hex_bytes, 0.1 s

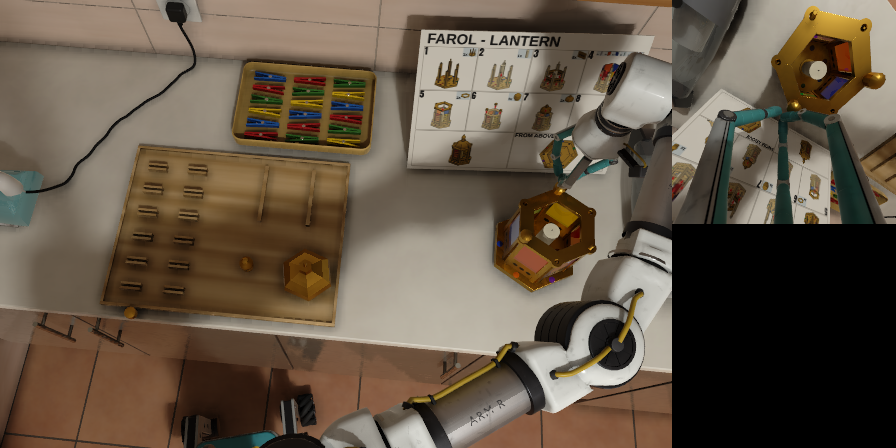R 410 973 465, 0 100 1, -100 0 -3, 5, tips 0 -10 200, -3 2 195, -12 5 200. Base. Camera 2041, 0 93 36, 100 0 0

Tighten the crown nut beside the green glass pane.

8037FE7D7800800800D3480080080082180D803800800800800800800
